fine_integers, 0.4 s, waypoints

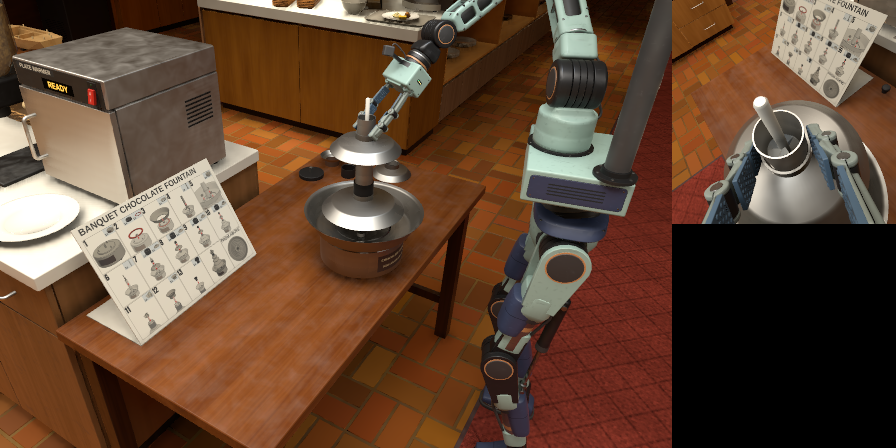R 478 99 393, 43 56 -71, 79 -61 0, 52. Base. Camera 151 1313 923, 27 -80 -54, -95 -33 1
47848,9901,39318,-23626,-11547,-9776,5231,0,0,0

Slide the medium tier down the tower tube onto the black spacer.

47827,9859,38356,-23632,-11564,-9767,3780,5,0,0
